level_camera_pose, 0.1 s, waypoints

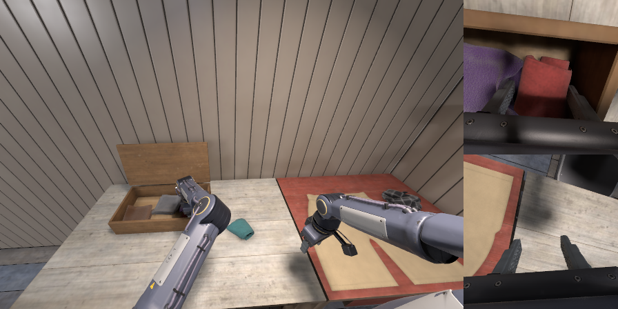R 288 589 282, 0 100 0, -91 0 -41, 59. L -215 743 520, 0 100 0, 7 0 -100, 78. Base. Camera 795, 0 56 83, 100 0 0
R572647320500600500409500459059 L446686380500600500507500400078 B500500500

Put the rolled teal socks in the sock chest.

L446681382500600500507500400088
